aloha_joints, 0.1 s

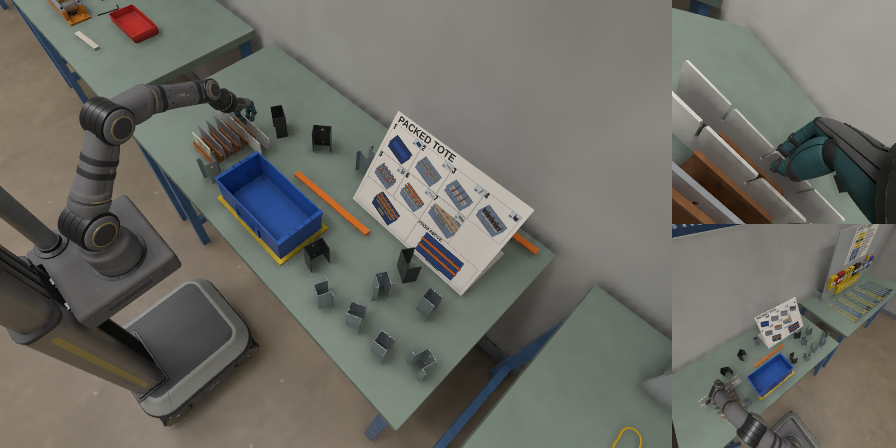R joints -16 35 1 85 -26 27 37, 609 143 55, 0 0 -100, 100 -2 0, 0, tips 13 35 104, 18 44 105, 5 45 105. Torso joints 505. Base. Camera 135 -785 1031, 36 38 -85, 73 -68 0
[-0.278, 0.611, 0.018, 1.489, -0.448, 0.463, 0.650, 0.00, 0.013, 0.035, 0.104, 0.018, 0.044, 0.105, 0.005, 0.045, 0.105, 0.505, 0.000, 0.000, 0.000]

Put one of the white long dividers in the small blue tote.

[-0.271, 0.603, 0.024, 1.487, -0.443, 0.473, 0.641, 0.00, 0.017, 0.065, 0.088, 0.016, 0.025, 0.095, 0.004, 0.037, 0.100, 0.505, 0.000, 0.000, 0.000]
